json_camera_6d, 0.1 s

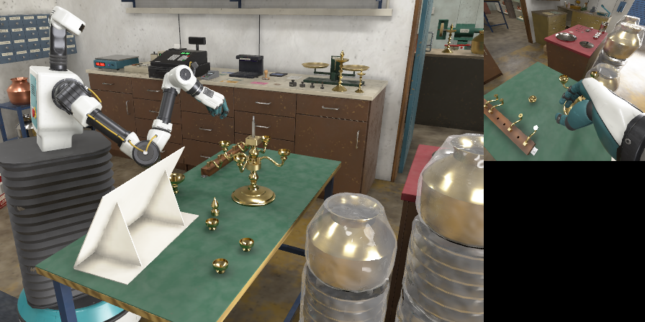R -95 -188 1637, 11 64 76, 97 8 -22, 20, tips 16 29 125, 21 64 125, 4 64 125, -10 38 59, -21 38 54. Base. Camera 740, -1 -93 -37
{"arm": {"position": [-0.095, -0.188, 1.637], "rotation": [0.202, -0.762, 0.616, 0.973, 0.082, -0.217], "gripper": 0.020, "thumb": [0.016, 0.029, 0.125], "index": [0.021, 0.064, 0.125], "middle": [0.004, 0.064, 0.125], "ring": [-0.010, 0.038, 0.059], "little": [-0.021, 0.038, 0.054]}, "base": [0.000, 0.000, 0.000]}

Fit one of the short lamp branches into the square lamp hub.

{"arm": {"position": [-0.101, -0.177, 1.679], "rotation": [0.034, -0.733, 0.679, 0.999, 0.011, -0.039], "gripper": 0.021, "thumb": [0.016, 0.028, 0.124], "index": [0.021, 0.064, 0.125], "middle": [0.004, 0.064, 0.125], "ring": [-0.010, 0.037, 0.059], "little": [-0.021, 0.038, 0.055]}, "base": [0.000, 0.000, 0.000]}
